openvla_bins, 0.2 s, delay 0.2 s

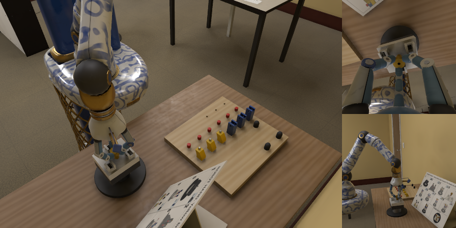R -155 100 709, 2 70 71, -100 -4 8, 19, tips 0 -17 145, 16 7 145, -16 9 145. Base. Camera 704, -2 -71 -71

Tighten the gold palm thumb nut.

128 128 128 131 192 193 8 128 126 129 131 128 131 125 129 131 128 128 128
